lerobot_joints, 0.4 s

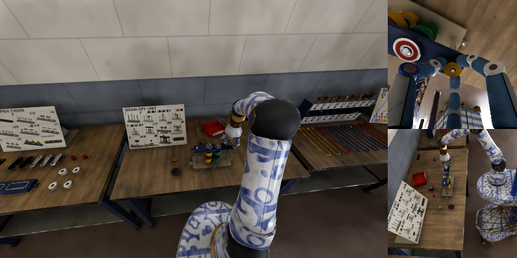R joints 15 25 2 100 -1 55 80, 507 -106 1036, 0 1 -100, -6 -100 -1, 23, tips 0 -18 146, 18 5 145, -15 14 146. Torso joints 592. Base. Camera 23 144 1622, 73 -6 -68, -8 -100 0
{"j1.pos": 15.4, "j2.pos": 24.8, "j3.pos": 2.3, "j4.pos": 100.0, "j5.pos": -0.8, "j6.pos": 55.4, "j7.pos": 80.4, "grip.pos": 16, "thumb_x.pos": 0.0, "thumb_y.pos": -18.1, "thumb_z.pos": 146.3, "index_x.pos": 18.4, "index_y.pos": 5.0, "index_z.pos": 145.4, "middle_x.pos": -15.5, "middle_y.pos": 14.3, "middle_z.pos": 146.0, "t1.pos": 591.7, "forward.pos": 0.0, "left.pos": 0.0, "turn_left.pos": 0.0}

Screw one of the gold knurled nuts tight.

{"j1.pos": 11.2, "j2.pos": 24.9, "j3.pos": -2.7, "j4.pos": 99.8, "j5.pos": 1.3, "j6.pos": 55.6, "j7.pos": 100.8, "grip.pos": 6, "thumb_x.pos": 0.0, "thumb_y.pos": 2.9, "thumb_z.pos": 135.3, "index_x.pos": -10.2, "index_y.pos": 0.4, "index_z.pos": 129.4, "middle_x.pos": 5.4, "middle_y.pos": -9.8, "middle_z.pos": 129.1, "t1.pos": 591.8, "forward.pos": 0.0, "left.pos": 0.0, "turn_left.pos": 0.0}
